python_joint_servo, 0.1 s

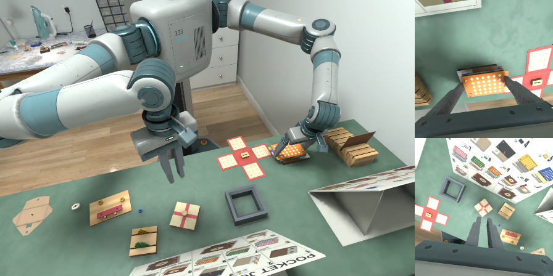R joints 95 67 -80 115 -83 103 60, 513 -408 259, 1 -2 -100, -21 -98 2, 18. L joints 88 12 -109 72 103 -86 29, 617 70 39, -26 15 -95, -50 -87 0, 119. Torso joints 705. Base. Camera 804 -549 707, -52 46 -72, 70 71 -4
right.servo_j([1.665, 1.177, -1.404, 1.999, -1.455, 1.797, 1.049])
right.gripper.move(0.018)
left.servo_j([1.537, 0.202, -1.901, 1.265, 1.796, -1.503, 0.503])
left.gripper.move(0.119)
torso.move(0.705)
base.move(0.000, 0.000, 0.000)

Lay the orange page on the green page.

left.servo_j([1.537, 0.200, -1.901, 1.261, 1.797, -1.505, 0.501])
left.gripper.move(0.128)
